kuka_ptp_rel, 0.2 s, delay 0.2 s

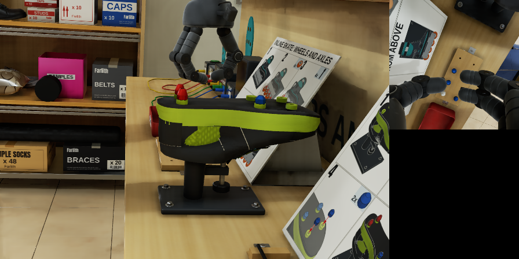R joints 151 9 -123 104 -55 52 -18, 643 66 185, 3 -2 -100, -93 -37 -2, 18, tips 0 -23 159, 15 18 160, -15 18 160. Torso joints 326. Base. Camera 473 -968 359, 14 96 -26, 99 -13 7

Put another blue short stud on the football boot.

PTP_REL {A1 -1.93, A2 -0.21, A3 0.88, A4 1.23, A5 0.34, A6 -2.67, A7 -12.79}
GRIP(12.5)
SET_thumb({thumb_x 0.0, thumb_y 2.3, thumb_z -0.1})
SET_index({index_x 0.0, index_y -0.1, index_z -0.1})
SET_middle({middle_x 0.0, middle_y -0.9, middle_z -0.4})
SET_torso({t1 -0.9})
